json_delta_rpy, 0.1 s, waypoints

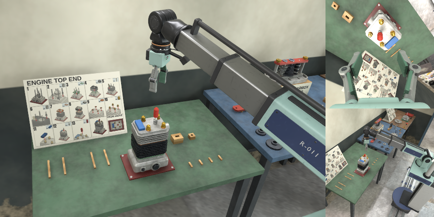R 720 259 378, 0 0 -100, -71 71 0, 70. Base. Camera -109 606 850, 77 -35 -54, -36 -93 8

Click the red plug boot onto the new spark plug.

{"done": true}
